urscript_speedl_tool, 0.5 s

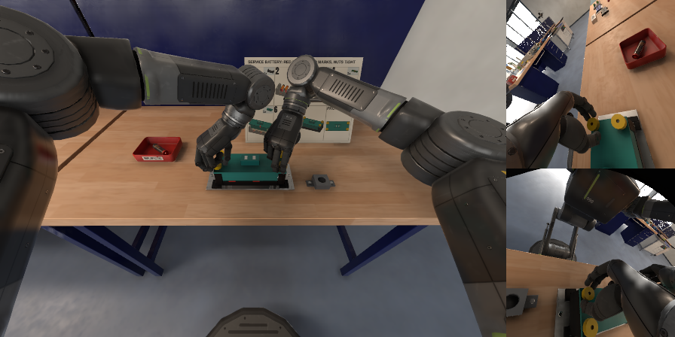R 85 328 342, 0 100 0, -49 0 -87, 26, tips 15 26 124, 24 67 126, 7 67 125, -10 41 66, -21 40 59. L -101 328 343, 0 100 0, 92 0 38, 28, tips 15 -25 124, 24 -68 125, 7 -68 125, -10 -40 66, -21 -39 60. Base. Head 0 36. Camera 413, 0 71 70, 100 0 0

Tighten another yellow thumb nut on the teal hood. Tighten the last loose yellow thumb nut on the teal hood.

speedl(in_tool([-0.001, 0.000, 0.000, 0.00, 0.00, -0.02]), a=5) # right
rq_move(240) # right
set_thumb([0.001, 0.011, -0.003]) # right
set_index([0.000, -0.012, 0.000]) # right
set_middle([0.000, -0.011, 0.000]) # right
set_ring([0.000, 0.000, 0.000]) # right
set_little([0.000, 0.000, 0.000]) # right
speedl(in_tool([0.000, -0.001, 0.000, 0.00, 0.00, 0.00]), a=5) # left
rq_move(204) # left
set_thumb([0.000, -0.007, 0.000]) # left
set_index([0.000, 0.006, 0.000]) # left
set_middle([-0.001, 0.006, 0.001]) # left
set_ring([0.000, 0.000, 0.000]) # left
set_little([0.000, 0.000, 0.000]) # left
set_base([0.000, 0.000, 0.000])
set_head([0.00, 0.00])
